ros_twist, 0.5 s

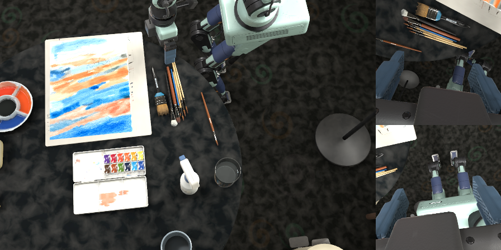R 296 31 342, 0 0 -100, 0 -100 0, 94. L 258 340 288, 4 6 -100, 25 -97 -5, 94. Camera 264 943 1292, -5 -33 -94, -99 11 1

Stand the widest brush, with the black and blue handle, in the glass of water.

right_twist: {linear: {x: 0.000, y: 0.000, z: 0.000}, angular: {x: 0.00, y: 0.00, z: 0.00}}
right_gripper: {position: 0.094}
left_twist: {linear: {x: 0.028, y: -0.027, z: -0.100}, angular: {x: 0.15, y: -0.12, z: 0.66}}
left_gripper: {position: 0.094}
